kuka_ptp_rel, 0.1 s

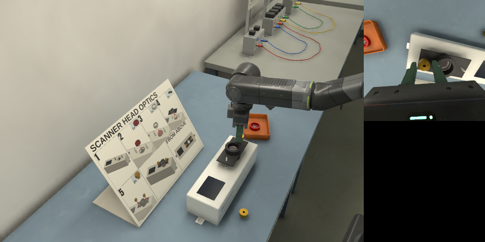R joints -10 29 70 0 81 165, 578 26 941, 0 0 -100, -43 91 0, 34. Torso joints 291. Base. Camera 196 796 1666, 50 -61 -62, -79 -62 -3

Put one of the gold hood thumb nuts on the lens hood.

PTP_REL {A1 -0.02, A2 -0.02, A3 0.00, A4 0.00, A5 0.08, A6 -0.88}
GRIP(39.4)
